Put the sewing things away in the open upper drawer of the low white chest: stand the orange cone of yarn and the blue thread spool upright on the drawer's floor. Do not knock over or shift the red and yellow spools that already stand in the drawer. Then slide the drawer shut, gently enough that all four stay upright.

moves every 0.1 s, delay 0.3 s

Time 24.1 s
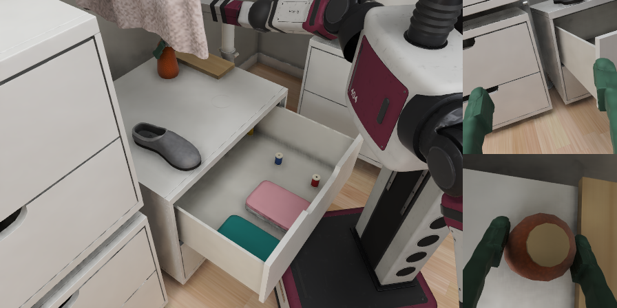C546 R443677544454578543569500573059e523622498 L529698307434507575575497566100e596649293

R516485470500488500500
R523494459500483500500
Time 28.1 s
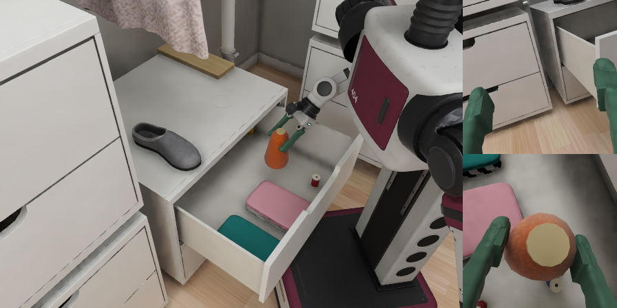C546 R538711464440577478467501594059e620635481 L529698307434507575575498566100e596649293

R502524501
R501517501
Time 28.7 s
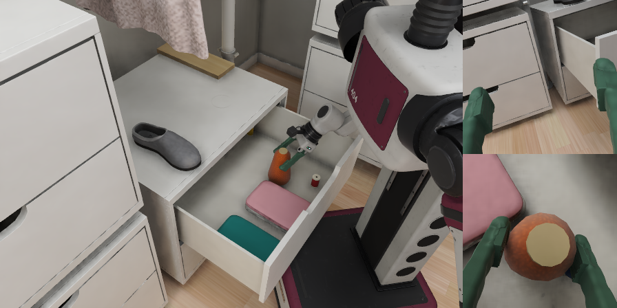C546 R542732466438578488482501598059e617648462 L529698307434507575575497566100e596649293

R500501500501500500525
hold
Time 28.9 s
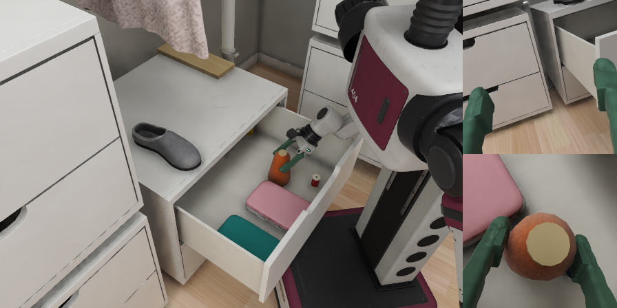C546 R541734466438578489482500598059e616649461 L529698307434507575575497566100e596649293

hold
hold
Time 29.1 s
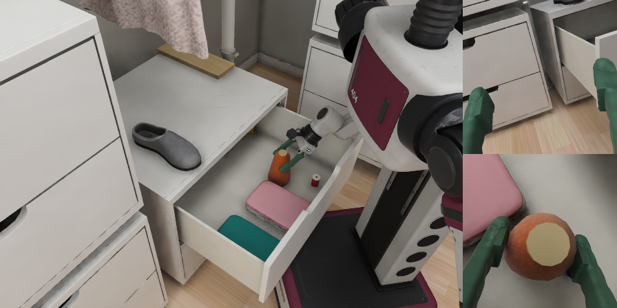C546 R541734466438578489483501598059e616649461 L529698307434507575575497566100e596649293

R500501500500500500500
R500500500
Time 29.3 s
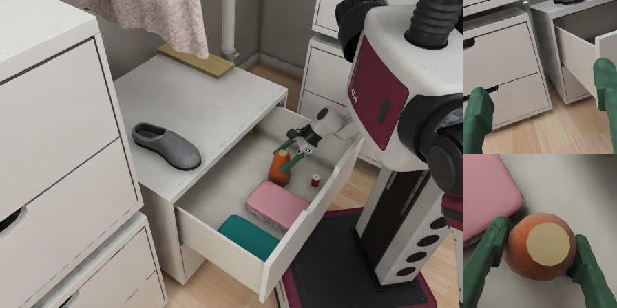C546 R541734466438578489483500598059e616649461 L529698307434507575575497566100e596649293

hold
hold
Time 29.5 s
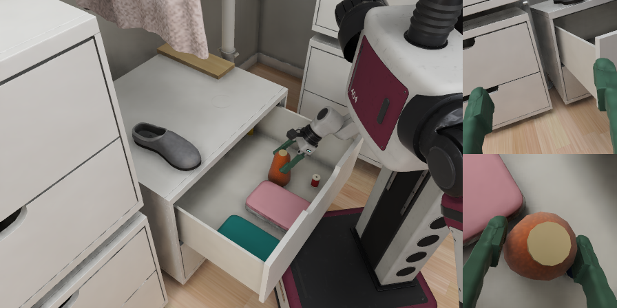C546 R541734466438578489483500598067e616649461 L529698307434507575575498566100e596649293

R500498500
R500489500
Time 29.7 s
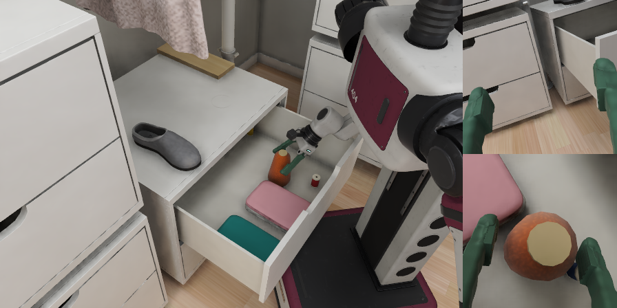C546 R542734466438578489483500598083e616649461 L529698307434507575575497566100e596649293

R500479501
R500471500
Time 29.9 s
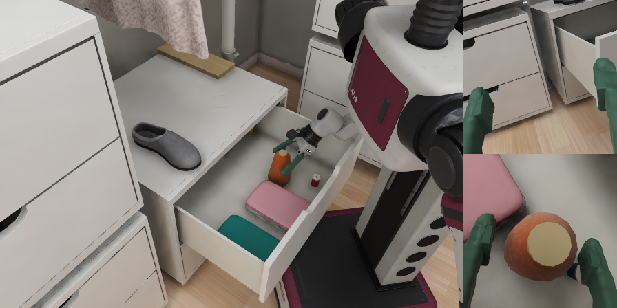C546 R542734466438578489483500598084e616649461 L529698307434507575575497566100e596649293

R500465500
R501463497499496499500
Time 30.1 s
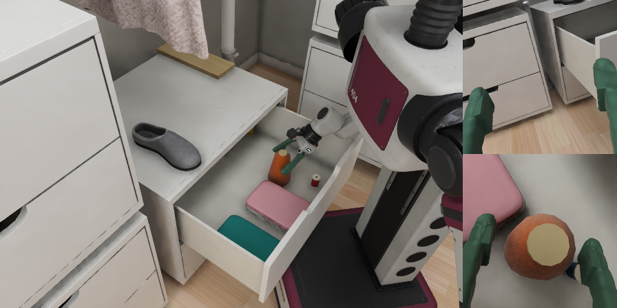C546 R542732466438578489483500598084e617648462 L529698307434507575575497566100e596649293

R504464492498490498500
R508473488499486496500
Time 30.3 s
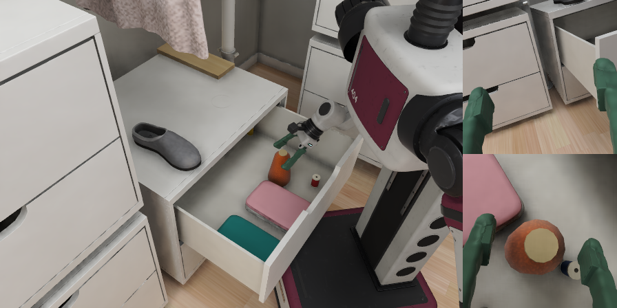C546 R542726466438578490483499599084e620644465 L529698307434507575575497566100e596649293

R511483485501483496500
R512489485502482496500
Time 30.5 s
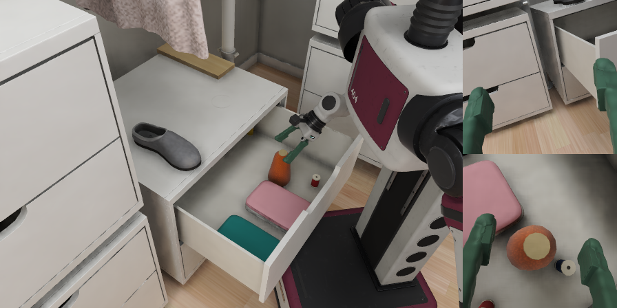C546 R542718466439578488481500598084e623638473 L529698307434507575575497566100e596649293

R512492486502482496500
R512494487502482496500
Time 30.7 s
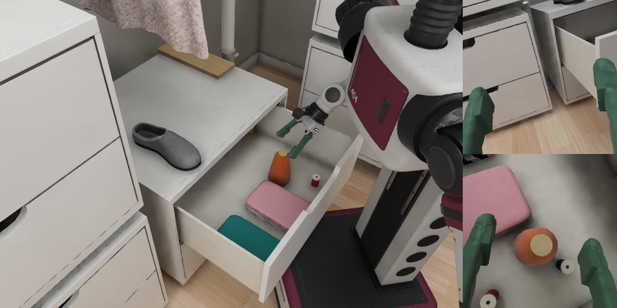C546 R544711463443580482471501596084e623632479 L529698307434507575575498566100e596649293

R513495487503482496500
R513494487503482496500
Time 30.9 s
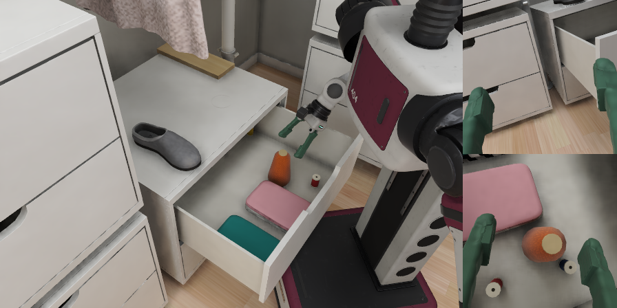C546 R547709460448582476458500591084e623629482 L529698307434507575575498566100e596649293

R513494488502482496500
R513495490501482496500
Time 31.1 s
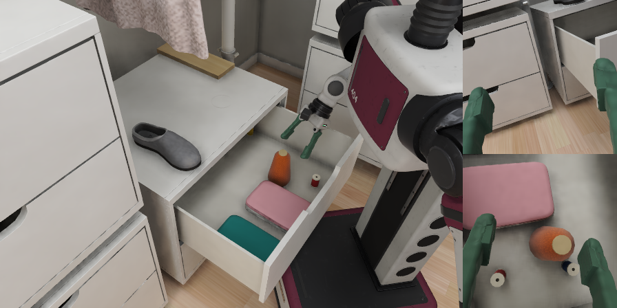C546 R550707457454584471446500584084e623627484 L529698307434507575575497566100e596649293

R513495491501482497500
R513495491501482498500
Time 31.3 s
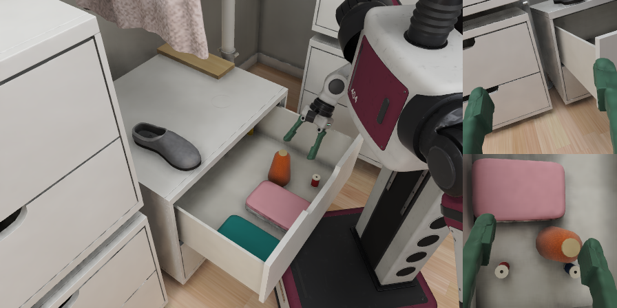C546 R553706454461586467435499576084e622626486 L529698307434507575575497566100e596649293

R514495491502482498500
R514494492501482497500
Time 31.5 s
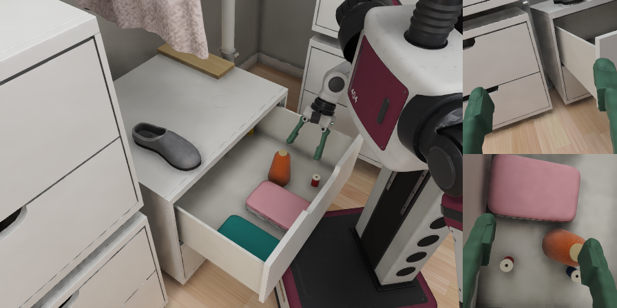C546 R556705452468588464425500566084e622625487 L529698307434507575575497566100e596649293

R514495493501482497500
R514495493501482498500
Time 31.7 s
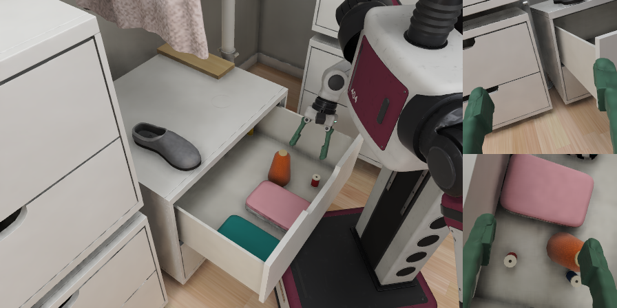C546 R559704450475588461416501555084e621625488 L529698307434507575575497566100e596649293

R515496493500482499500
R515496493500482499500
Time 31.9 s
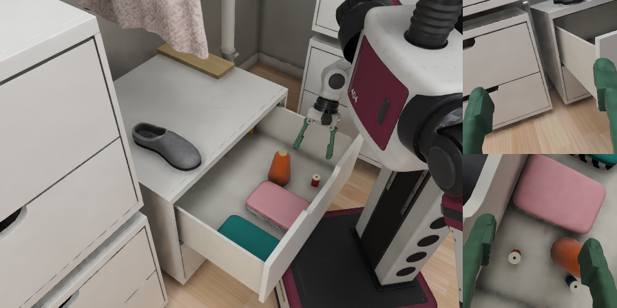C546 R562703448482589459410502543084e620624489 L529698307434507575575497566100e596649293

R515496493500482499500
R516497494499482499500
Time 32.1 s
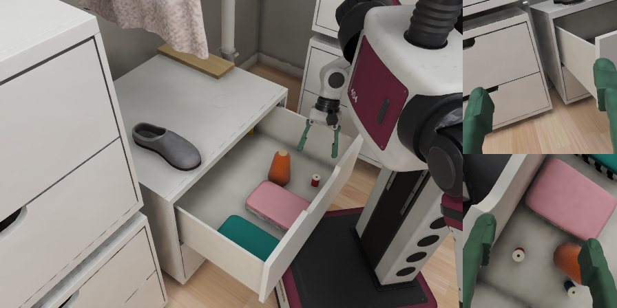C546 R565701446489590458404502530084e620624490 L529698307434507575575497566100e596649293

R516498495498482499500
R516498495498482499500
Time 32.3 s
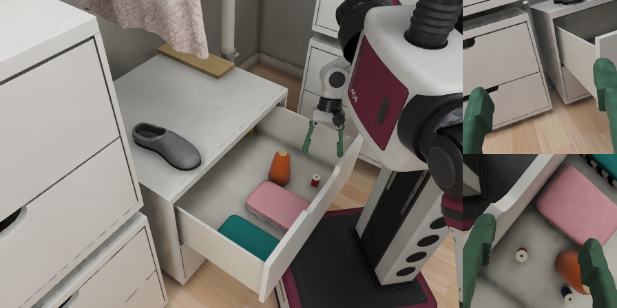C546 R569701445496590457401503516084e620625489 L529698307434507575575497566100e596649293

R516499495497482499500
R517499495496482499500
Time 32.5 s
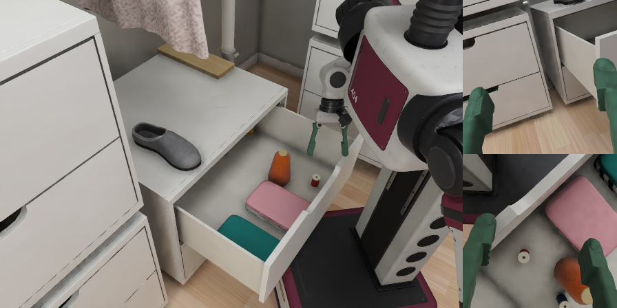C546 R572700443502590456400503502084e621625488 L529698307434507575575497566100e596649293

R518499496496482500500
R518500496496482500500
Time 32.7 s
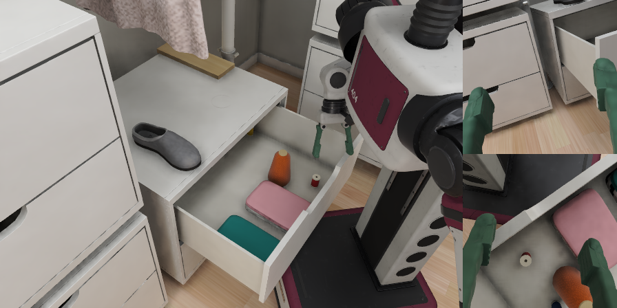C546 R576700442509589456401503488084e621626487 L529698307434507575575497566100e596649293

R518500496496482500500
R518501497496483500500
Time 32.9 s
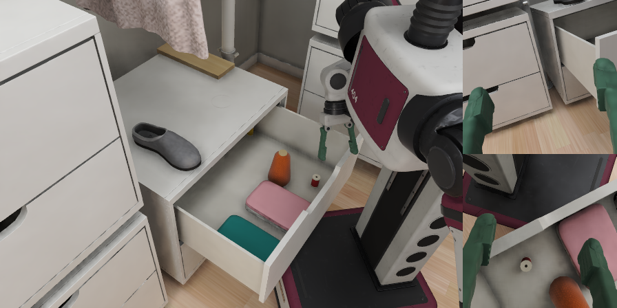C546 R580699441515588455404503474084e622627486 L529698307434507575575497566100e596649293

R519503498496483500500
R521508499496482500500
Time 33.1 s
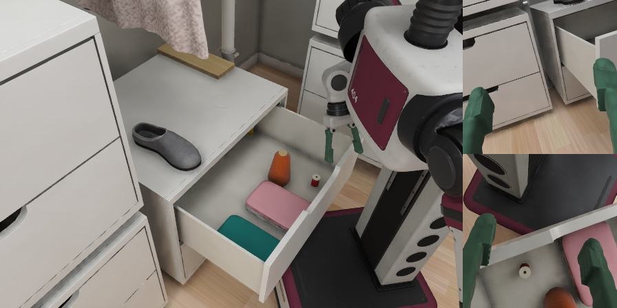C546 R584699440521587455408502460084e623627484 L529698307434507575575497566100e596649293

R521513501496482501500
R521522503498484501500
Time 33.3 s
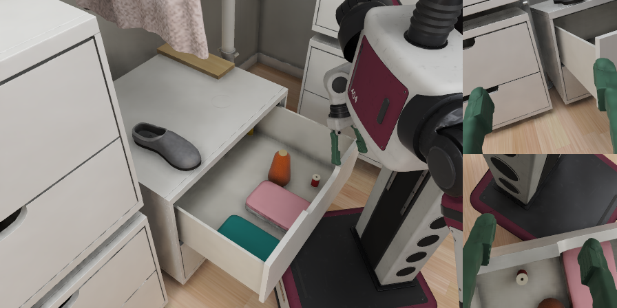C546 R588699439527585455414500448084e624628482 L529698307434507575575497566100e596649293

R521530505500486501500
R517528505501491501500
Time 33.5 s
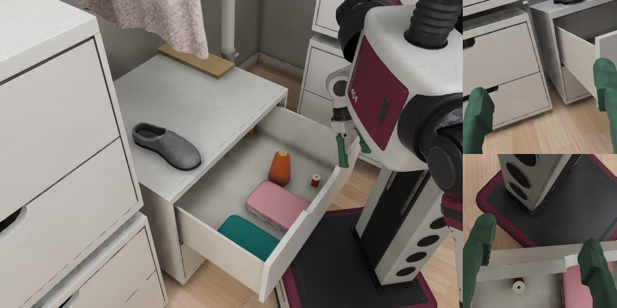C546 R592701439533584457422498437084e626629478 L529698307434507575575497566100e596649293

R512521504501496502500
R506511502501498501500
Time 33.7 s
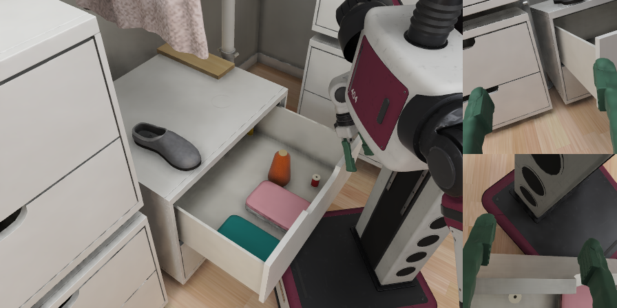C546 R597706439537584460431496428084e627630474 L529698307434507575575497566100e596649293

R502503501
hold
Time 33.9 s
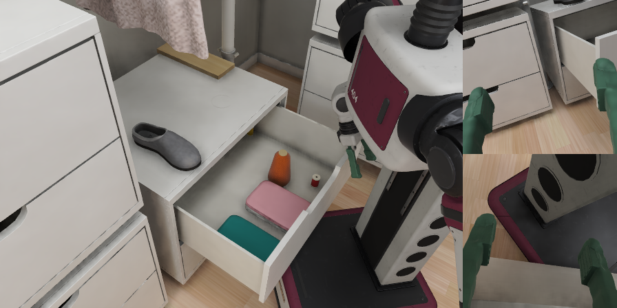C546 R601713440539584463437495423084e628632470 L529698307434507575575497566100e596649293

hold
R497500502500504500500
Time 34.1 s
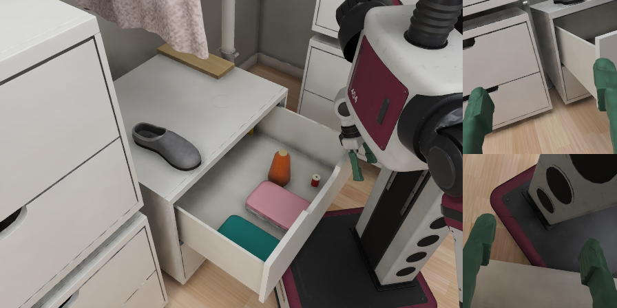C546 R603715441539585464438495422084e628632468 L529698307434507575575498566100e596649293

R494500504500508500500
R491500505500511500500
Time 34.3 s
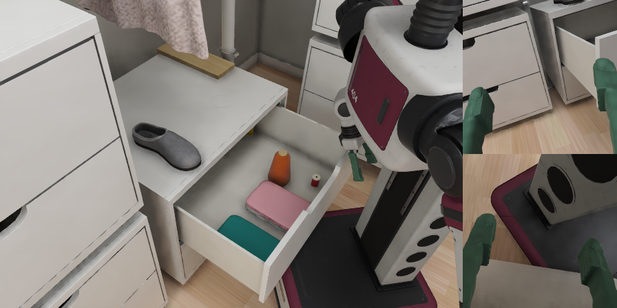C546 R603716441539585464438495422084e628632468 L529698307434507575575497566100e596649293

R489500506500513499500
R489500507500514499500
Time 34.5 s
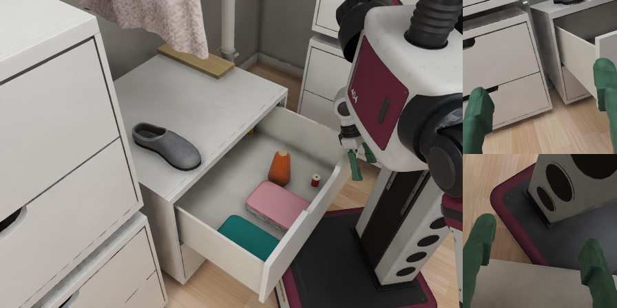C546 R602716441538585463435495424084e628632469 L529698307434507575575497566100e596649293

R488500508499515500500
R486500509499517500500
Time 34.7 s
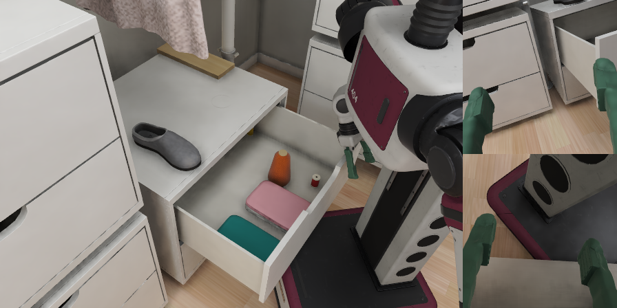C546 R600716443534585459428496430084e627632472 L529698307434507575575497566100e596649293

R485500510500518499500
R485501511499518499500
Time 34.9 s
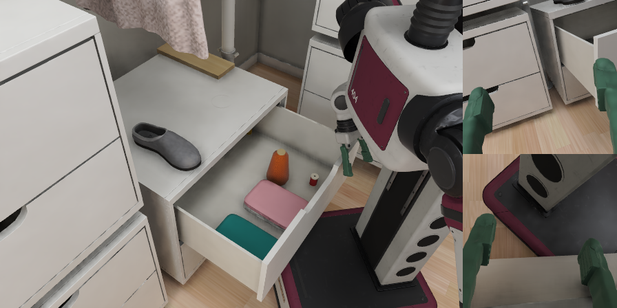C546 R598715444530584456421496439084e626631475 L529698307434507575575497566100e596649293

R484501511499518499500
R483501511499518500500
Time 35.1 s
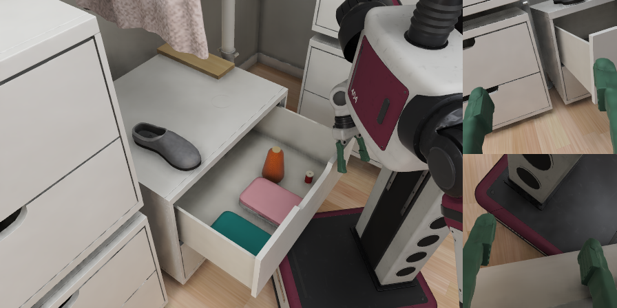C546 R594715446524584451414496449084e625630478 L529698307434507575575497566100e596649293

R482501512499519500500
R482500512499519499500
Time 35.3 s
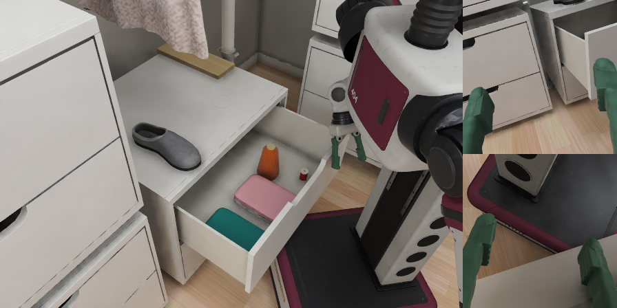C546 R591715448518583448408496462084e624629481 L529698307434507575575497566100e596649293

R482500513499518499500
R481501513499518500500
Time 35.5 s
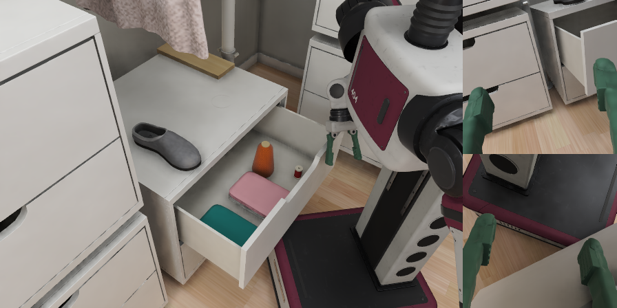C546 R587715451511583445403496475084e624628483 L529698307434507575575497566100e596649293

R481501513499518500500
R481500514499518500500
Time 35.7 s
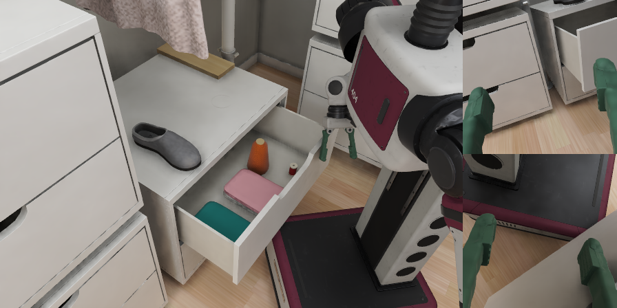C546 R583715454504583444401497489084e623627484 L529698307434507575575497566100e596649293

R480500514499518500500
R479500514499518500500
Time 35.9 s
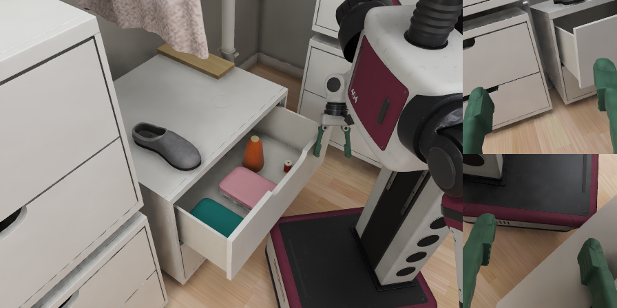C546 R579715457496582443400497503084e622627485 L529698307434507575575497566100e596649293

R479500515499518500500
R479500516499518500500
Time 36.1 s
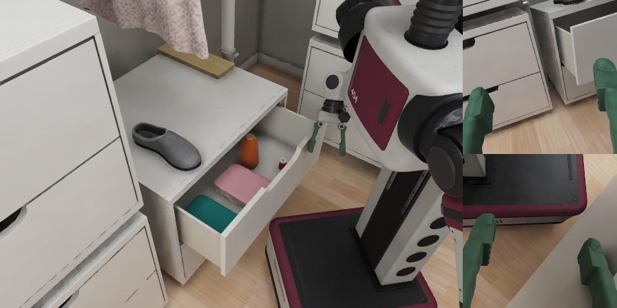C546 R575715460488582444401497516084e622627486 L529698307434507575575497566100e596649293

R478500516499518500500
R478500515499518501500
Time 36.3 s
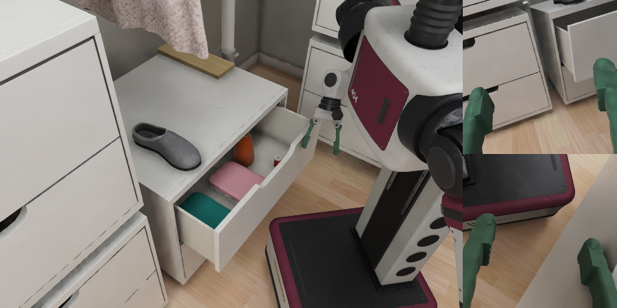C546 R570715463481582445405497530083e621627487 L529698307434507575575497566100e596649293

R479500515500518501500
R481500515500518500500
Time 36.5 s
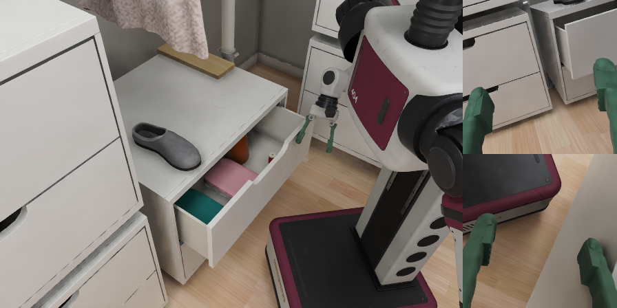C546 R565715466474581448410498543083e620627487 L529698307434507575575497566100e596649293

R481500514499518500500
R481500514499518501500
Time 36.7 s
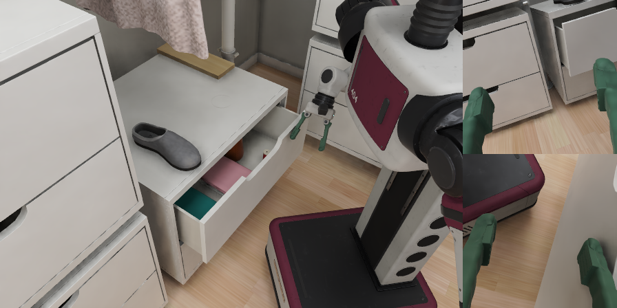C546 R561715470466581451416498555083e620628488 L529698307434507575575497566100e596649293

R481500515499518501500
R481500515499518501500
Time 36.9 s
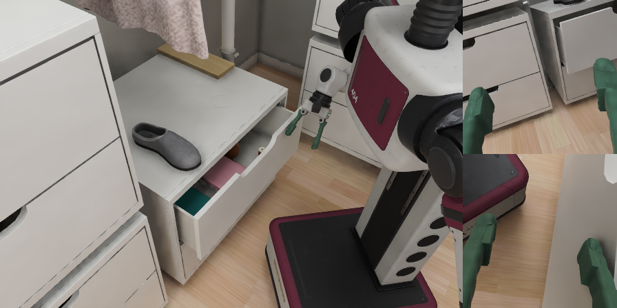C546 R556715473460581456424498565083e619628488 L529698307434507575575497566100e596649293

R481500514500517501500
R483500513500515501500
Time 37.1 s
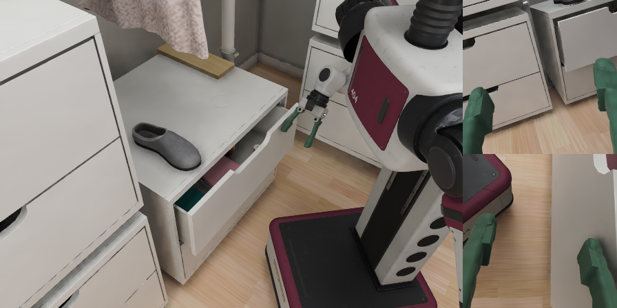C546 R552715476454580461434499575083e619629487 L529698307434507575575497566100e596649293

R485500512500514501500
R488500510500512500500
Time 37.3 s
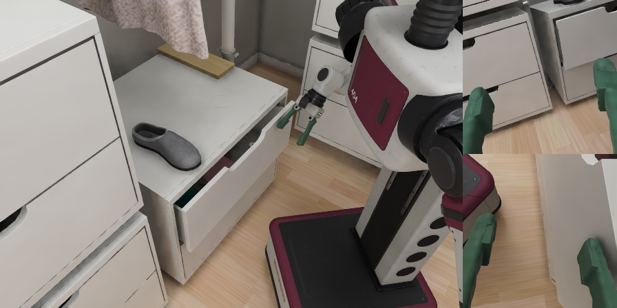C546 R548715479449579468445499584083e618630487 L529698307434507575575497566100e596649293

R490500508499509500500
R491500506500506501500
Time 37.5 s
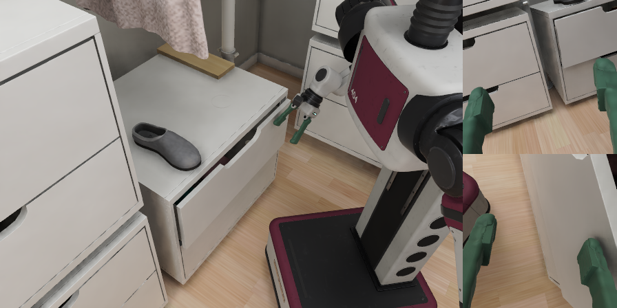C546 R544715482445579473455499589083e618631487 L529698307434507575575497566100e596649293

R494500505500505501500
R497500502500503500500
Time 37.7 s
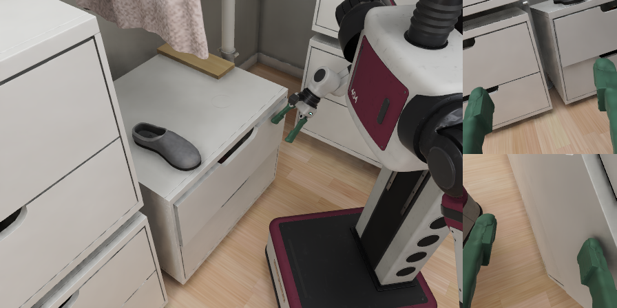C546 R542715484443579478463499593083e617632487 L529698307434507575575497566100e596649293

hold
hold
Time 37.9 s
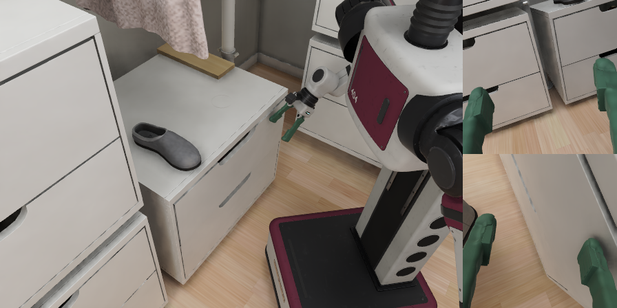C546 R540715486441579481467499594084e616633487 L529698307434507575575497566100e596649293

R507500497500496500516
R515500494500492500500
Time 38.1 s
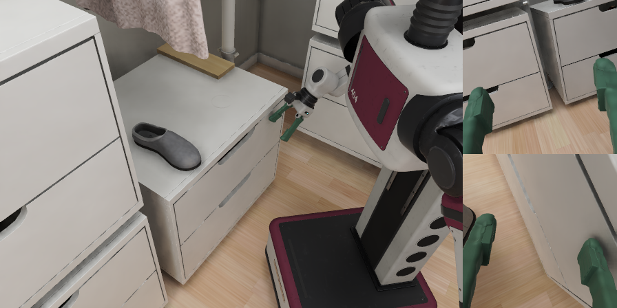C546 R540715486441579482469499595084e616633487 L529698307434507575575497566100e596649293

R523500491500488500500
R526500490501485500500
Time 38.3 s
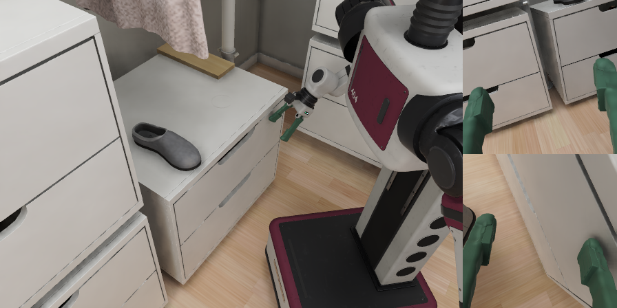C546 R540715486441579481468499595084e616633487 L529698307434507575575497566100e596649293

R526500491501484499500
R525500492500484499500
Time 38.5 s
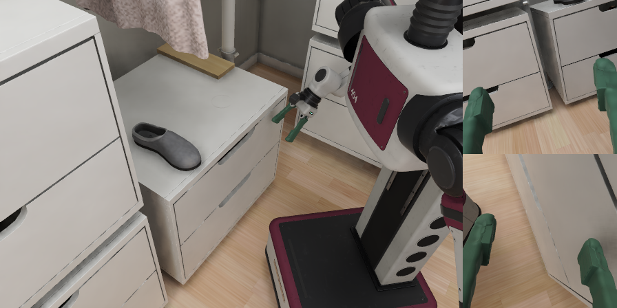C546 R544715484443579477461499592084e618632487 L529698307434507575575497566100e596649293

R523500494500485499500
R519501495501486499500
